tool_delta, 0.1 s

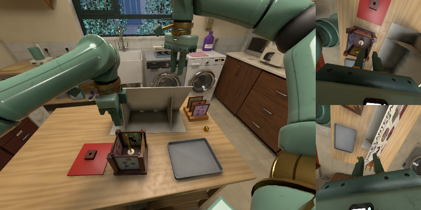R 73 161 426, -1 100 -1, -62 0 78, 27. L -139 280 276, -1 100 -1, -11 1 99, 24. Base. Head -31 38. Camera 502, 0 62 79, 100 0 0

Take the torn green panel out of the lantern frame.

R442501499500499513500 L480517519498500507500 B500500500
